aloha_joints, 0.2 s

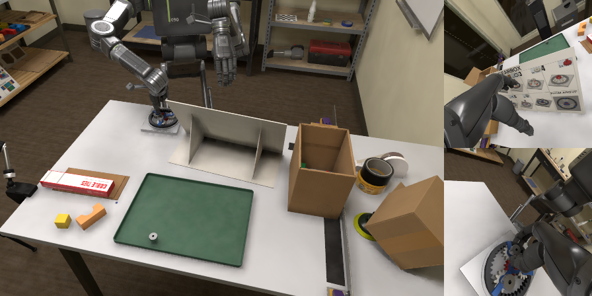R joints 86 24 -103 69 114 -101 -139, 446 -163 66, -1 1 -100, -100 -6 1, 29, tips 14 24 124, 24 68 125, 6 68 125, -10 40 66, -22 39 59. L joints 70 -1 -22 79 11 -107 23, 621 83 305, 0 0 -100, -100 0 0, 96, tips 15 12 123, 21 -106 124, 4 -106 125, -13 -107 122, -28 -104 102. Torso joints 260. Base. Camera 1615 -94 871, -72 14 -67, 17 98 2
[1.226, -0.013, -0.391, 1.385, 0.185, -1.863, 0.406, 1.00, 0.015, 0.012, 0.123, 0.021, -0.106, 0.124, 0.004, -0.106, 0.125, -0.013, -0.107, 0.122, -0.028, -0.104, 0.102, 1.505, 0.419, -1.789, 1.208, 1.989, -1.756, -2.426, 0.30, 0.014, 0.024, 0.124, 0.024, 0.068, 0.125, 0.006, 0.068, 0.125, -0.010, 0.040, 0.066, -0.022, 0.039, 0.059, 0.260, 0.000, 0.000, 0.000]

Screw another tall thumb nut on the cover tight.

[1.227, -0.013, -0.391, 1.385, 0.186, -1.863, 0.406, 1.00, 0.015, 0.012, 0.123, 0.021, -0.106, 0.124, 0.004, -0.106, 0.125, -0.013, -0.107, 0.122, -0.028, -0.104, 0.102, 1.528, 0.361, -1.832, 1.236, 1.879, -1.828, -2.635, 0.30, 0.015, 0.025, 0.124, 0.024, 0.068, 0.125, 0.006, 0.068, 0.125, -0.010, 0.040, 0.066, -0.021, 0.039, 0.058, 0.259, 0.000, 0.000, 0.000]
